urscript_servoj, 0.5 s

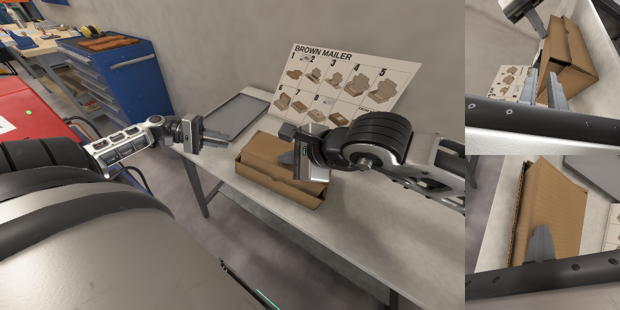R joints 78 20 -83 113 -118 65 -29, 396 94 976, 28 53 -80, 74 41 53, 0. L joints -28 55 18 110 142 -59 12, 363 264 972, 42 -91 -8, -22 -1 -98, 17. Torso joints 414. Base. Head 36 48. Camera 103 46 1285, 54 39 -74, 59 -81 0
servoj([1.3650, 0.3431, -1.4499, 1.9768, -2.0636, 1.1363, -0.5033]) # right
rq_move(255) # right
servoj([-0.4805, 0.9549, 0.3065, 1.9184, 2.4767, -1.0255, 0.2163]) # left
rq_move(216) # left
set_torso([0.414])
set_base([0.000, 0.000, 0.0000])
set_head([0.6282, 0.8369])

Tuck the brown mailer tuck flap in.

servoj([1.3393, 0.3449, -1.4719, 1.9840, -2.1034, 1.1246, -0.4900]) # right
servoj([-0.4796, 0.9553, 0.3057, 1.9184, 2.4768, -1.0252, 0.2166]) # left
set_head([0.6307, 0.8364])
